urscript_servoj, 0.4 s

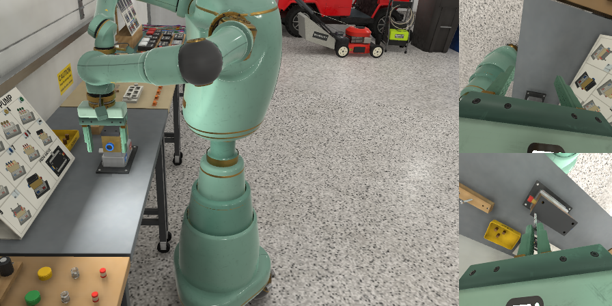R joints 110 17 -114 106 -102 79 -154, 395 -42 1086, 0 1 -100, -57 82 1, 8. L joints 105 66 -113 115 -118 92 -81, 398 328 1070, 0 0 -100, 98 -21 0, 77. Torso joints 442. Base. Camera 331 1276 1567, -24 -84 -49, -97 25 4
servoj([1.9139, 0.3002, -1.9950, 1.8546, -1.7737, 1.3785, -2.6826]) # right
rq_move(237) # right
servoj([1.8400, 1.1581, -1.9808, 2.0105, -2.0598, 1.6006, -1.4186]) # left
rq_move(77) # left
set_torso([0.442])
set_base([0.000, 0.000, 0.0000])

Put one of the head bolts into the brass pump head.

servoj([1.9043, 0.2965, -1.9997, 1.8516, -1.7811, 1.3711, -2.6765]) # right
rq_move(255) # right
set_base([0.000, 0.000, -0.0002])
